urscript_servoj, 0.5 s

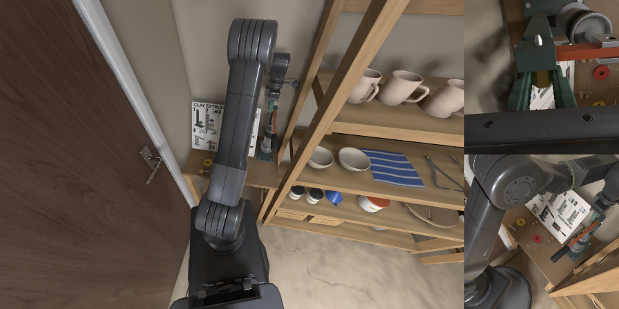R joints 25 46 60 0 75 -96, 586 -313 305, 0 0 -100, -95 31 0, 23. Torso joints 498. Camera -92 -12 794, 62 -9 -78, -14 -99 0
servoj([0.4297, 0.8002, 1.0392, 0.0020, 1.3048, -1.6813])
rq_move(203)
set_torso([0.498])

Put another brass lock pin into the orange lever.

servoj([0.4162, 0.7959, 1.0499, 0.0021, 1.2990, -1.6645])
rq_move(170)
